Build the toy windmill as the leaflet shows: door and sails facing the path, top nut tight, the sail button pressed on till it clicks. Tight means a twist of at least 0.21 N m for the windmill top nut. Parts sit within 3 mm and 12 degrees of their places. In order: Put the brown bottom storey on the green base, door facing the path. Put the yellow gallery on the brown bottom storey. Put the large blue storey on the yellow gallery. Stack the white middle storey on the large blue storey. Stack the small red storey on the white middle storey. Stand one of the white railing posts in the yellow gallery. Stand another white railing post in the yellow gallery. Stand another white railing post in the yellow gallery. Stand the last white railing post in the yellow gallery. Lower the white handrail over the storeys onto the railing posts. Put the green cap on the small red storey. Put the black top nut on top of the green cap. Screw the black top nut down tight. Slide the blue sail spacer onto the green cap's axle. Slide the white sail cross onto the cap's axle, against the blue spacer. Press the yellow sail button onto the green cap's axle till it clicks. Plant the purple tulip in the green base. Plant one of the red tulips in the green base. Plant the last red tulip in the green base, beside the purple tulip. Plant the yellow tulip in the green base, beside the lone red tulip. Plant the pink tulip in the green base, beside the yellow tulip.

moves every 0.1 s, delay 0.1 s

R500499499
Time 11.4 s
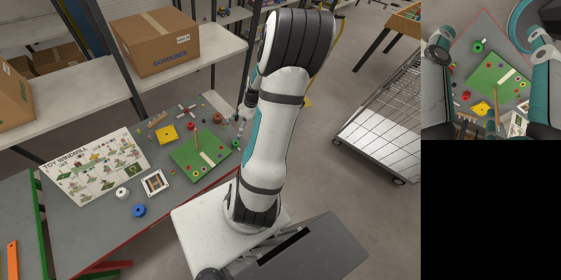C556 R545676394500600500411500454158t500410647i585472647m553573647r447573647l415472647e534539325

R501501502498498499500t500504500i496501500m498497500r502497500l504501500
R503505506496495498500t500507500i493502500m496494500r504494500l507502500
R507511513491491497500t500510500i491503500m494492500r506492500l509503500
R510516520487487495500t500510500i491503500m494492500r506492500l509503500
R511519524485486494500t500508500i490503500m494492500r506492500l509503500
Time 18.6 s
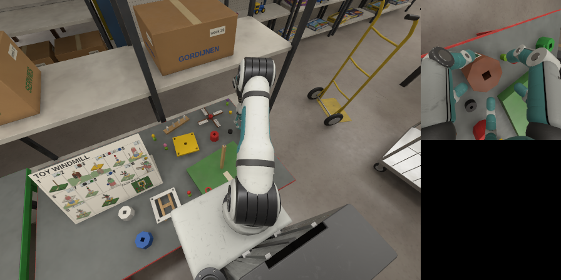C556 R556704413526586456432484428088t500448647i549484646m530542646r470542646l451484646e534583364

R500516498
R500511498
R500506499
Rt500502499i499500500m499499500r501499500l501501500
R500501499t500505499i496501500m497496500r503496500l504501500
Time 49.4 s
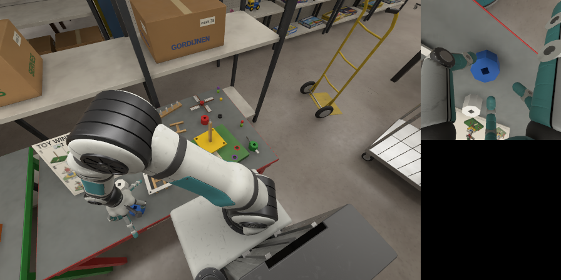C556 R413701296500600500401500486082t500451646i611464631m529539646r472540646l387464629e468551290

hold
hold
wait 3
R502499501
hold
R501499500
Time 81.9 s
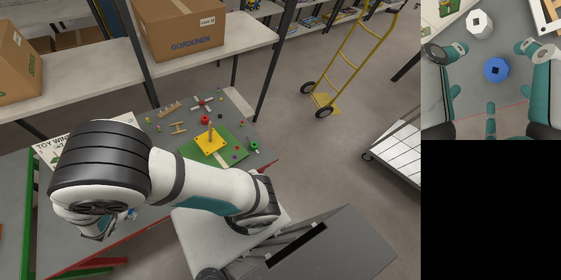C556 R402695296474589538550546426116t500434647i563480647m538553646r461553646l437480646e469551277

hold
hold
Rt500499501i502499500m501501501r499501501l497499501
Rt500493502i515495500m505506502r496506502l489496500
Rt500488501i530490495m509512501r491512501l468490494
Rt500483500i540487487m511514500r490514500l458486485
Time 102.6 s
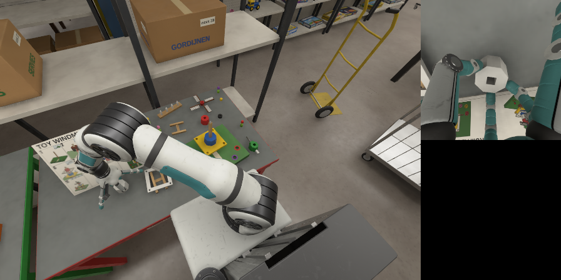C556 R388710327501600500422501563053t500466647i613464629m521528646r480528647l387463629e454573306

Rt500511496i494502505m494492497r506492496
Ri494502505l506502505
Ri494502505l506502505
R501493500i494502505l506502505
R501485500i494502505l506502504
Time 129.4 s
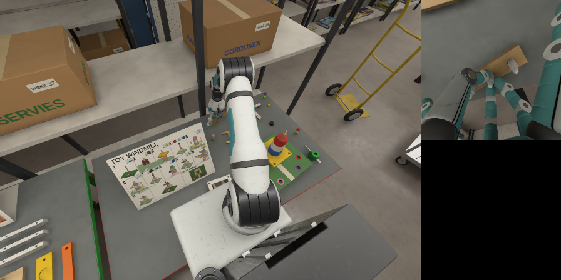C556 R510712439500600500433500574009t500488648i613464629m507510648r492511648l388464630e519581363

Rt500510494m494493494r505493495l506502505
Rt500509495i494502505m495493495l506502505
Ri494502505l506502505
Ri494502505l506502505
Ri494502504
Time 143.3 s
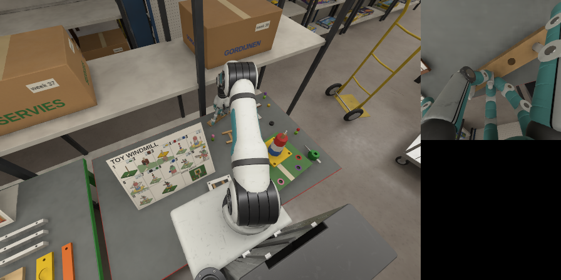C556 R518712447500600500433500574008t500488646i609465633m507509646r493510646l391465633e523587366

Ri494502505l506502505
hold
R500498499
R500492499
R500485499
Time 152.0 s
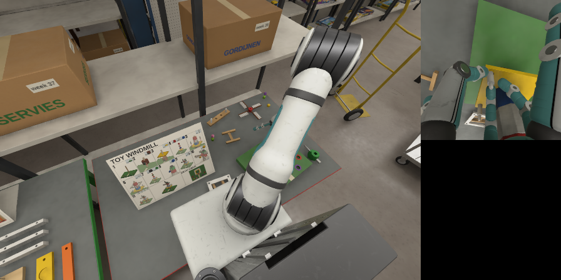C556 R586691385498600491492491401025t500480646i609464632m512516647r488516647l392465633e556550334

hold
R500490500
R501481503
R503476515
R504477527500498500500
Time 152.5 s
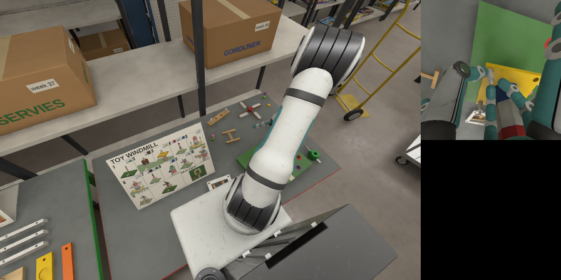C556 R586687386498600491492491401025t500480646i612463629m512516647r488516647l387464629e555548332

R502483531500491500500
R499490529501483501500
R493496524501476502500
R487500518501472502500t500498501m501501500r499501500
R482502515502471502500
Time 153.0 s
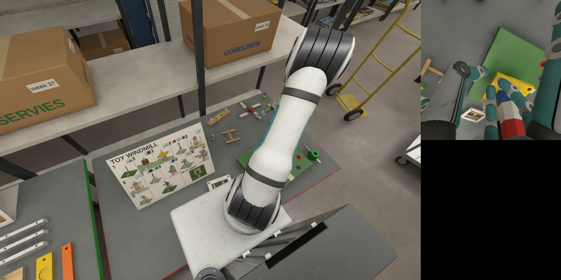C556 R586679401499600491516491402025t500480646i612463629m512517647r488516647l387464629e553551336

R480503513502470502500r499501500
R478504511501470502500t500499500
R476505510501470502500
R475505510501470502500
R475505509501471502500
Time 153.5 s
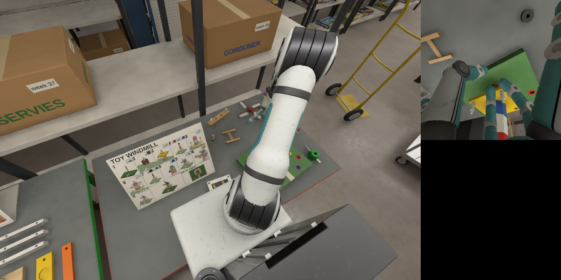C556 R575682408500600493567495426028t500478647i612463629m513517647r487517647l387464629e549553340

R475507509500471502500
R475509508500470502500
R474509507501470503500
R473507506501471503500
R473507506501471502500
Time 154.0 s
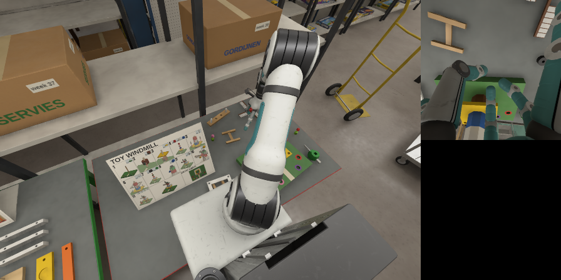C556 R562686414500600493596498474028t500478647i612463629m513517647r487518647l387464629e543555345

R474507507501470502500
R473507507500470502500
R472507507500470502500
R472507507501470502500
R473507507501471502500
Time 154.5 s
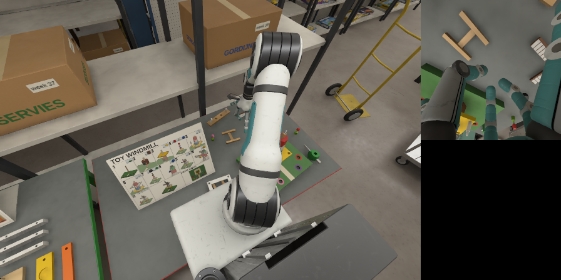C556 R547691418500600493595502530028t500478647i612463629m513517647r487518647l387464629e536558349

R474508507501471502500
R474508506501470502500
R474507506501470502500
R473505506501471502500
R474506507501471501500
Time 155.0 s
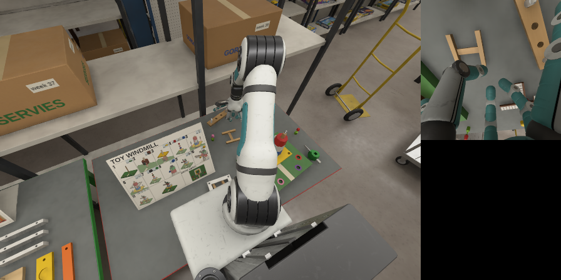C556 R532695422500600495564504577028t500478647i612463629m513517647r487518647l387464629e530562352

R474507507501470501500
R474506507501470501500
R475505505501470502500
R476503505501470502500
R476502506502471501500
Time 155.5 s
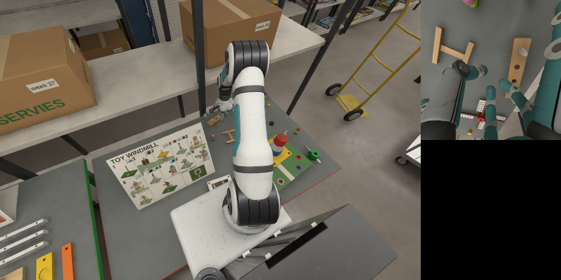C556 R518699426501600496512503599028t500478647i612463629m513517647r487518647l387464629e523566355

R477501506502471501500
R478499505501470501500
R480495504501470500500
R483492504501471500500
R488492503501475501500
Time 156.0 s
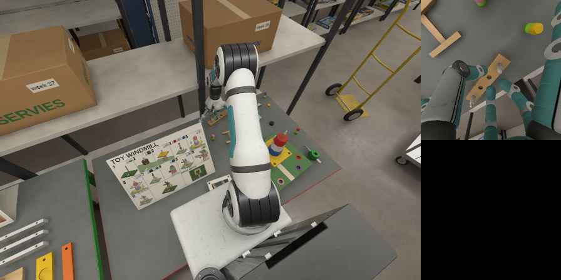C556 R506699430501600499457501590028t500478647i612463629m513517647r487518647l387464629e516568356

R492495502501481501500
R497504500500490500500
R500512499500497500500
R501510499
hold
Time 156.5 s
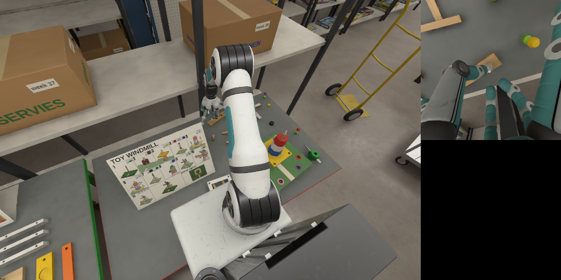C556 R502700431500600500432500574028t500478647i612463629m513517647r487518647l387464629e515569356

hold
R501499499500500500500
hold
R501504500
R502513502
R502519503
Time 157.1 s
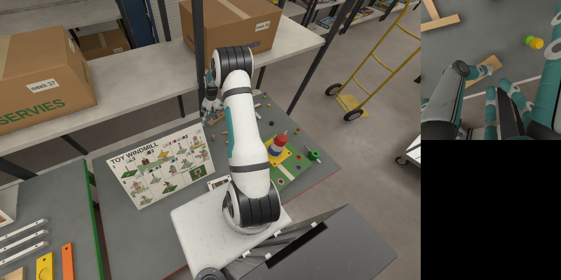C556 R502703431500600500432500574028t500478647i612463629m513517647r487518647l387464629e515570357

R501519501
R501515500
R501511499
R501507499
hold
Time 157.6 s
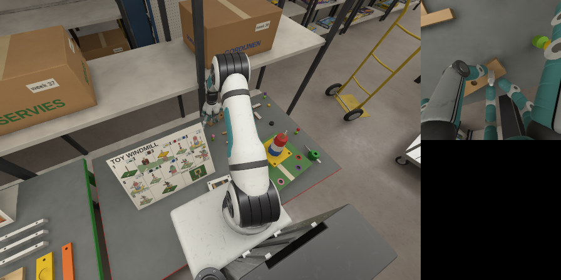C556 R502712432500600500433501574028t500478647i612463629m513517647r487518647l387464629e514577360

hold
R500499499t500502500m498498500r501499500
Rt500505500m496496500r503496500
Rt500505500m496496500
Rt500506500m496495500r503496500
Rt500505500m497495500r503496500
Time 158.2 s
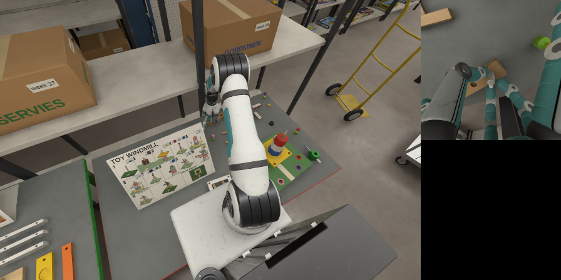C556 R502712432500600500433500574020t500482647i612463629m510515647r489515647l387464629e514577361

Rt500505500m497495500r503496500
Rt500506500m496494499r503496500
Rt500506500m496494499r504495500
Rt500502498m498497498r502498498
Rt500505496i498501502m496495496r503496496l501500501
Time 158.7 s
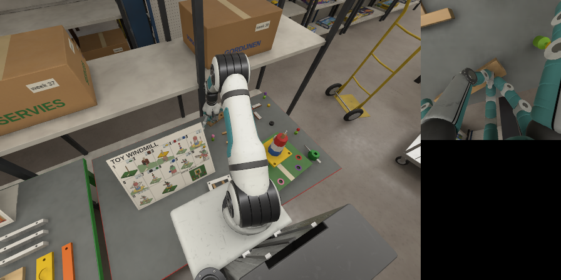C556 R502712432500600500433500574009t500488648i612463629m507509648r492511648l387464629e514577361

Rt500509494i495502504m495493495r505494495l504501504
Rt500510494i494502505m495493495l507502506
Ri494502505r505494496l507502506
R501498500i494502505l506502505
R501493500i494502504m495493495l506502505
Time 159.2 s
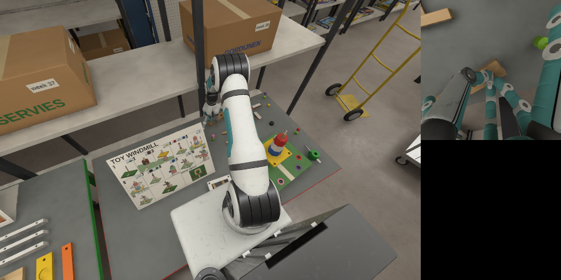C556 R502712432500600500433500574007t500489647i607465634m506509647r492510647l393465635e514577361

R501486500i494502504
R500480500i494502504l504501503
R501476499500499500500i494502504
R507467498499494500500i494502504
R516461497499487500500i493502504
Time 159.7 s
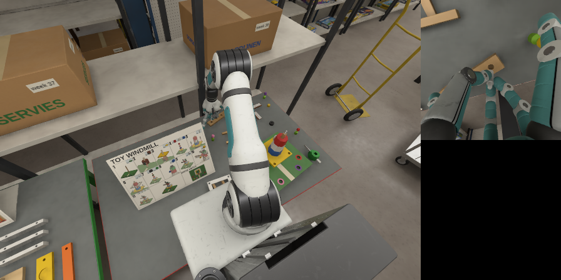C556 R502704432500600500432500573007t500489646i598468640m506509647r492510647l400467640e515572358

R532465493498481500500i493502503
R547473490497478499500
R556481487496478500500
R558486485496479500500
R559490484497480500500
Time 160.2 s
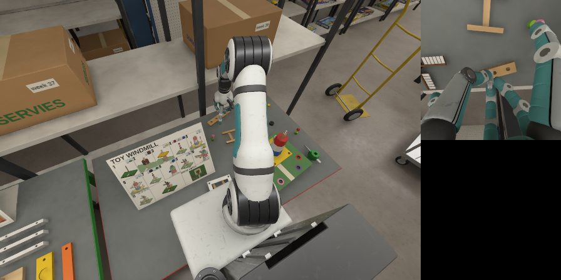C556 R522688428501600496411503546007t500489646i589471644m506509647r492510647l400467640e525561352

R559491484497481500500
R559491483497482500500
R559491482498483501500
R559493482499483501500
R560494481499484501500
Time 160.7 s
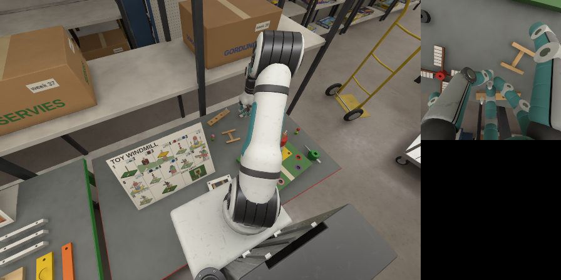C556 R554683419501600492401503512007t500489646i589471645m506509647r492510647l400467640e539556346

R558496478499486501500
R555497473499488501500
R552498467500493502500
R549497463500499502500
R546498459501503502500
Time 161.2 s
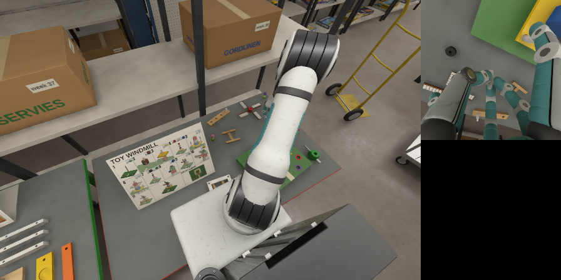C556 R585682406500600491401499489007t500489646i589471645m506509647r492510647l400467640e553554340

R543500457501506502500
R539501453502508502500
R534501449502509502500
R524499445503510502500
R513497443503512501500
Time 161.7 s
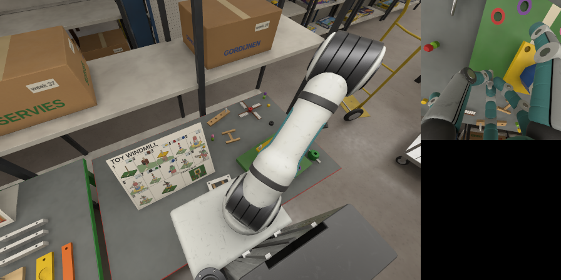C556 R607682382494600494400494500007t500489646i589471645m506509647r493510647l400467640e564550328

R503492452503512500500
R497491466503511500500
R495499484502507500500
R495508496
R497508501i500500501m494494495r505493495
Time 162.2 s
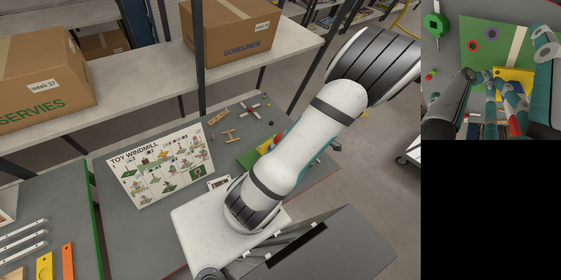C556 R610680361492600502402492519007t500489646i589471644m506509647r493510647l400467640e563542315

hold
R499500500
hold
hold
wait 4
R491503501
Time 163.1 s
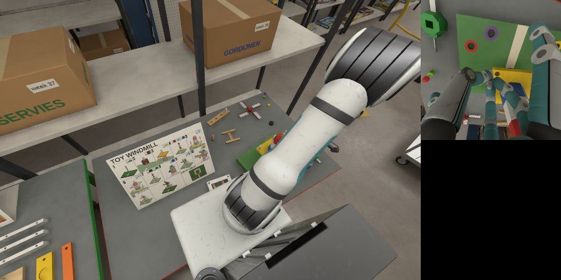C556 R609683361492600502402492519007t500489646i589471645m506509647r492510646l400467640e564543316

R483506503t500508496m496493496
R482507504
R485507503
R490509500
R496508499
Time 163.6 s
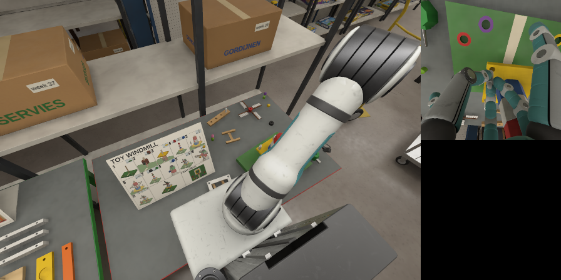C556 R602686363492600502402492519007t500488647i589471645m506509647r493510646l400467640e562543318

R499505499
hold
hold
hold
R500499500
R501500500500499501500
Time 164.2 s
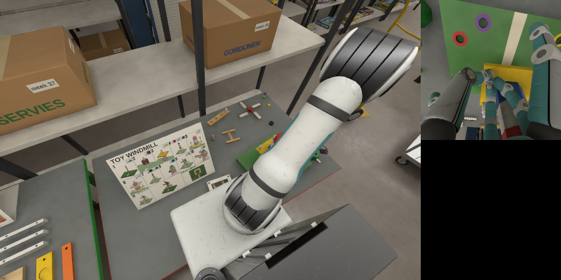C556 R601688362492600502402492519007t500488647i589471645m506509647r493510646l400467640e563544319

R501501500
R501501500
R500502500
R499503499
R499503499
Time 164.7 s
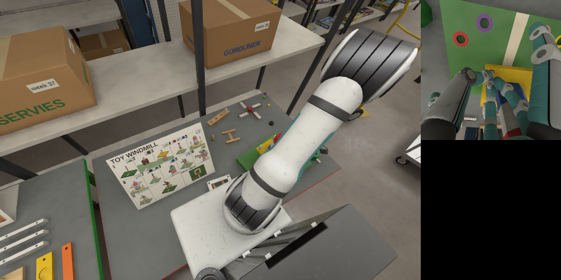C556 R602689363491600502402491518007t500488647i589471645m506508647r493510646l400467640e564545319

R499502499
R499502499
R499502499
hold
hold
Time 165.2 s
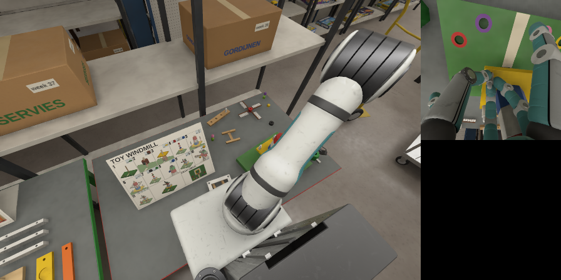C556 R602691363491600502402491518007t500488647i589471645m506508647r493510646l400467640e565546320

Rt500507496m496495497r503495497
Rt500502499m499498499r501498499
Rt500499500m500501500r500501500
hold
Rt500499500m501501500r500501500
Rr499501500
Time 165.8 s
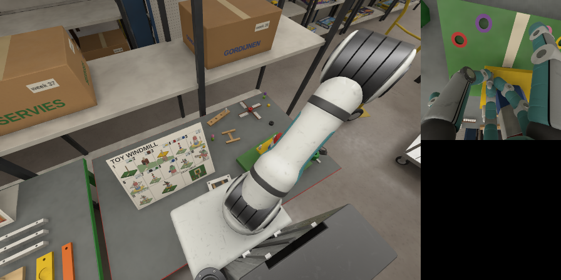C556 R602691363491600502402491518010t500487647i589471645m507510647r492511647l400467640e565546320

Rt500497500m502502500r498502500
Rt500494500i508498496m504506500r496505500l496499497
Rt500494500i513496492m504506500r496505500l492497493
Ri513496492r498503500
Ri513496491l494498495
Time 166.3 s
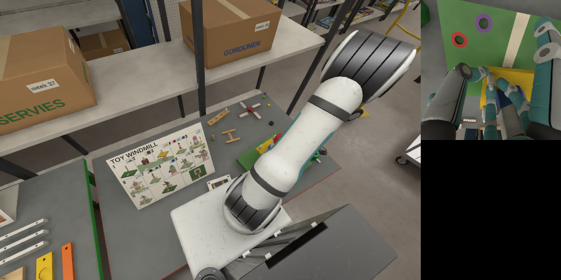C556 R602691363491600502402491518022t500481647i598468641m511515647r488516646l398467638e565546320

Ri511496491
Ri509497493l490497491
hold
hold
R500491499i501500499l495499495
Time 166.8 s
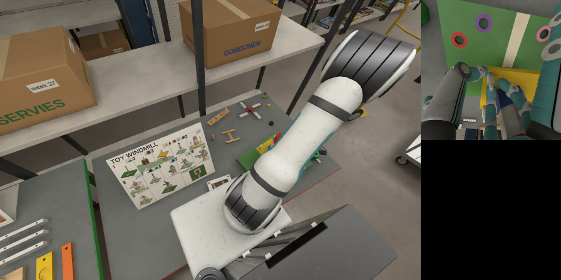C556 R602691363491600502402491518024t500480647i612463630m512516647r488516647l392465633e565546320

R503482498l497499498
R514477495
R525477496l496499496
R530480508498502499500l497499497
R527484524496502498500t500499499m501501499r500501500
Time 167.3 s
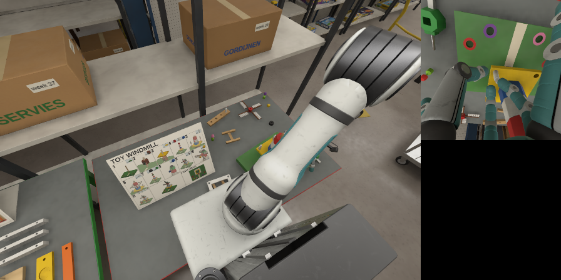C556 R609681362492600502402492519024t500480647i613463629m512516647r488516647l388464630e564543316

R507491543496500498500t500498499r499501500
R486497556496497499500t500498500
R472500558496495498500m501501500r499501500
R466502554497495498500
R463503550497495498500
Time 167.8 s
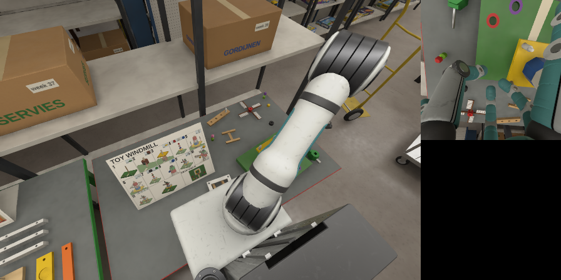C556 R607678387495600493401496516028t500478647i613463629m513517646r487517646l387463629e563549328

R461505548498497498500
R458507546499500498500
R455509544499503499500
R454511543500506498500
R453513541501509498500
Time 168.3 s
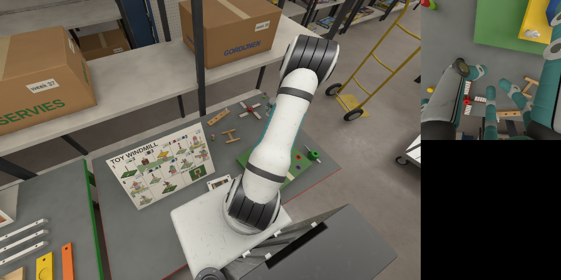C556 R584683413499599489401500515028t500478647i613463629m513518646r487518646l387463629e554558343

R452515538502511498500
R451516535503512499500
R451518533503513499500
R451519532503514499500
R450520531504515499500
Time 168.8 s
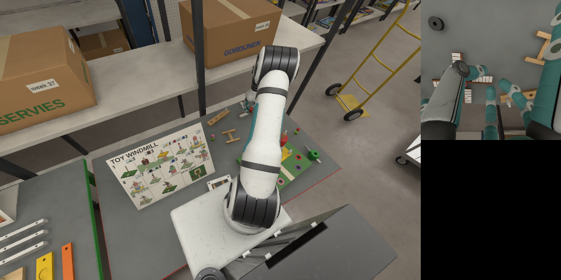C556 R558692434500600491407503537028t500478647i613463629m513518646r487518646l387463629e543570356

R449518530505516499500
R448513531505518499500
R450508530504519500500
R461499523504519500500
R475492515503517500500
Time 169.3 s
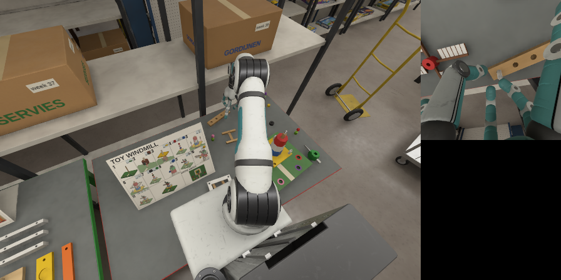C556 R531700451501600498424502565028t500478647i613463629m513518646r487518646l387463629e530583364

R488497507502510500500
R496509501
R500509499
hold
hold
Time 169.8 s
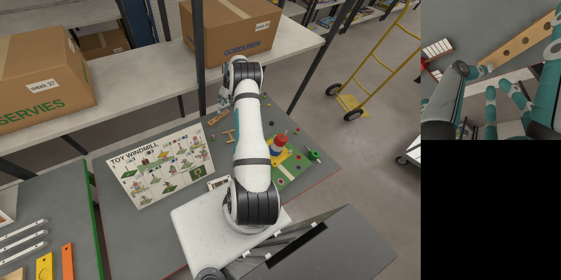C556 R526701454501600500433501574028t500478647i613463629m513518646r487518646l387463629e527587366

hold
hold
hold
R501499498
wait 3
R500507499500500501500
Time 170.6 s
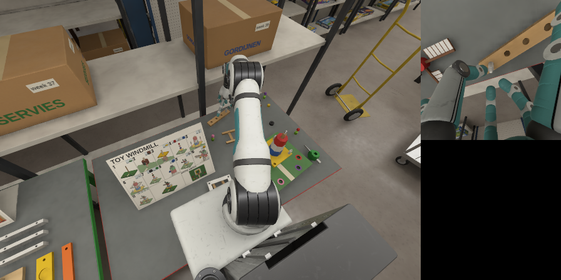C556 R527701454501600500433500574028t500478647i613463629m513518646r487518646l387463629e527587366

R501516499
R501519499
R500516500
R499512500
R500509499
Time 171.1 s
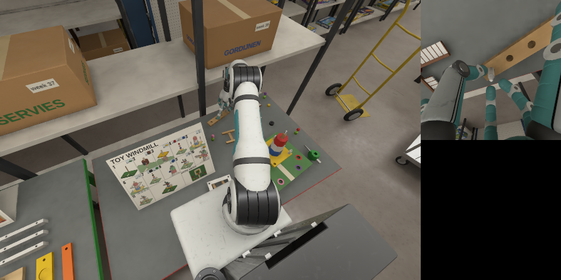C556 R527709454500600500433500574028t500478647i613463629m513518646r487518646l387463629e527592367

R500505498
hold
hold
Rt500502500m499499500r501499500
Rt500505500m497497500r503496500
Rt500505500
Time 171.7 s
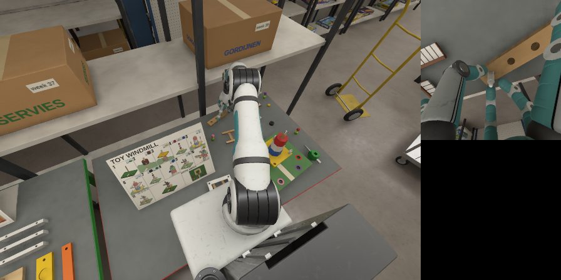C556 R527712454500600500433500574028t500478647i613463629m513517646r487518646l387463629e527594368

Rt500506500m497496500r503496500
Rt500505500m497496500r503496500
Rt500505500m497496500r503496500
Rt500506500m497496500r503496500
Rt500506500m497496500r503495500
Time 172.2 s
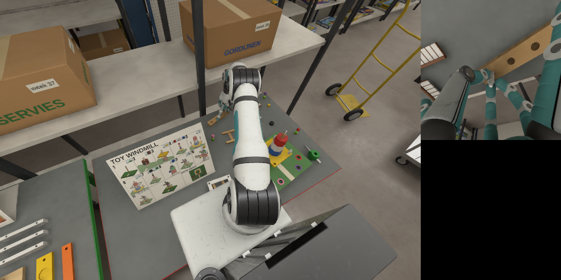C556 R527712454500600500433500574013t500487647i613463629m509512647r491512647l387463629e527594368

Rt500501499m499499499r501499499
Rt500504497i499500501m498497497r503497497l501500501
Rt500508495i494502505m496494496r504494496l506502505
Rt500510494m495493496r505493495
Ri494502505l506502505
